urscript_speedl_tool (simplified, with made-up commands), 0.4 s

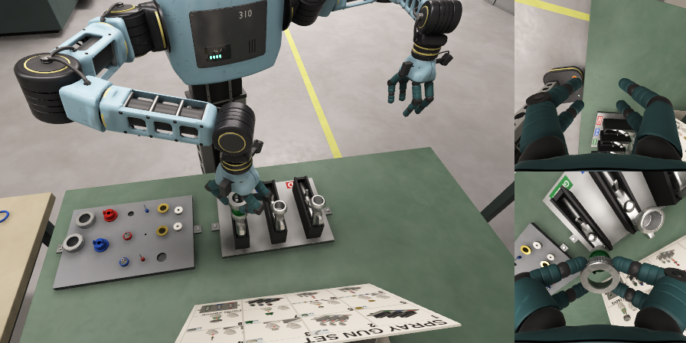R -36 554 372, 0 100 0, 87 0 -49, 26, tips 19 -22 109, 19 21 109, -19 21 109, -19 -21 109. L 407 500 665, 2 100 -9, 31 -9 -95, 49, tips 19 33 131, 19 -33 131, -19 -33 131, -19 33 131. Base. Camera 715, 1 77 64, 100 -1 0

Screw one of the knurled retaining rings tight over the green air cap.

right: speedl(in_tool([-0.003, -0.004, 0.012, 0.00, 0.00, 0.00]), a=5)
right: rq_move(229)
right: set_thumb([0.000, 0.000, 0.000])
right: set_index([0.000, 0.000, 0.000])
right: set_middle([0.000, 0.000, 0.000])
right: set_ring([0.000, 0.000, 0.000])
left: speedl(in_tool([0.000, 0.000, 0.000, 0.00, 0.00, 0.00]), a=5)
left: rq_move(142)
left: set_thumb([0.000, 0.000, 0.000])
left: set_index([0.000, 0.000, 0.000])
left: set_middle([0.000, 0.000, 0.000])
left: set_ring([0.000, 0.000, 0.000])
set_base([0.000, 0.000, 0.000])
